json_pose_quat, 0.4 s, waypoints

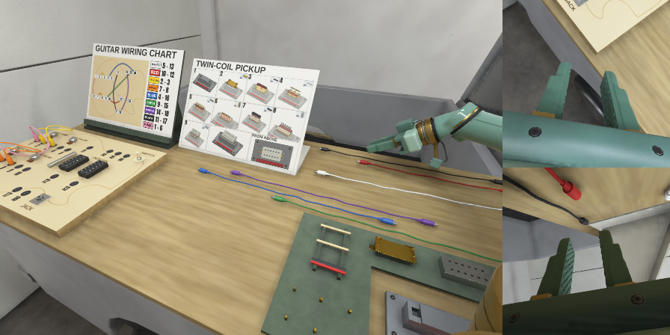R 453 -728 67, 79 23 -57, -28 96 0, 27. L 614 127 235, 60 -22 -77, -34 -94 0, 32. Base. Head -38 34. Camera 175 -55 420, 65 -51 -56, -61 -79 0
{"right": {"position": [0.453, -0.728, 0.067], "rotation": [0.457, -0.125, 0.878, 0.065], "gripper": 0.027}, "left": {"position": [0.614, 0.127, 0.235], "rotation": [0.059, 0.927, -0.163, 0.334], "gripper": 0.032}, "base": [0.000, 0.000, 0.000], "head": [-0.662, 0.594]}

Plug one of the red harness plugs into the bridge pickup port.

{"right": {"position": [0.460, -0.732, 0.015], "rotation": [0.456, -0.128, 0.878, 0.065]}, "head": [-0.661, 0.595]}
